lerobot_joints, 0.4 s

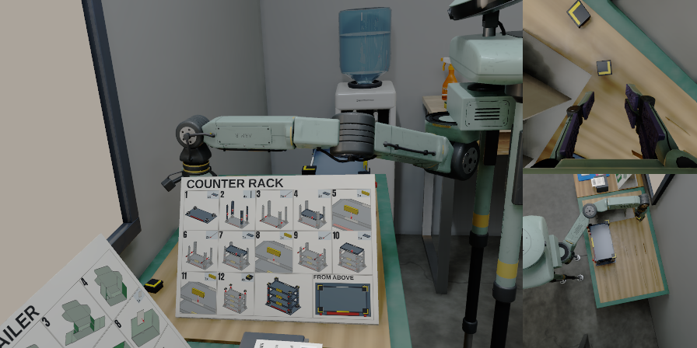R joints -49 112 104 58 64 86 -43, 853 223 112, 8 -1 -100, 59 -80 6, 51. Torso joints 615. Base. Camera 458 1263 627, 20 -92 -33, -98 -19 -7
{"j1.pos": -49.0, "j2.pos": 111.8, "j3.pos": 104.2, "j4.pos": 57.7, "j5.pos": 63.8, "j6.pos": 85.9, "j7.pos": -42.6, "grip.pos": 42, "t1.pos": 615.3, "forward.pos": 0.0, "left.pos": 0.0, "turn_left.pos": 0.0}

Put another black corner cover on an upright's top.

{"j1.pos": -48.7, "j2.pos": 112.8, "j3.pos": 109.7, "j4.pos": 62.0, "j5.pos": 69.7, "j6.pos": 77.1, "j7.pos": -51.5, "grip.pos": 42, "t1.pos": 614.6, "forward.pos": -0.2, "left.pos": -0.2, "turn_left.pos": 0.0}
